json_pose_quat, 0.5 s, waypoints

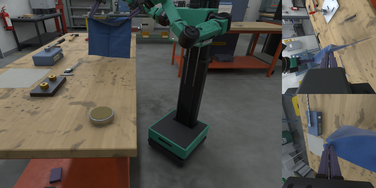R 507 -457 1179, 49 -26 -83, -57 63 -53, 2. L 339 -281 1173, 22 -81 -54, -14 52 -84, 2. Camera 1148 578 1280, -64 -59 -49, -69 73 1
{"right": {"position": [0.507, -0.457, 1.179], "rotation": [0.184, -0.367, 0.884, -0.221], "gripper": 0.002}, "left": {"position": [0.339, -0.281, 1.173], "rotation": [0.061, -0.116, 0.869, -0.477], "gripper": 0.002}}

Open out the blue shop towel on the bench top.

{"right": {"gripper": 0.001}, "left": {"gripper": 0.000}}
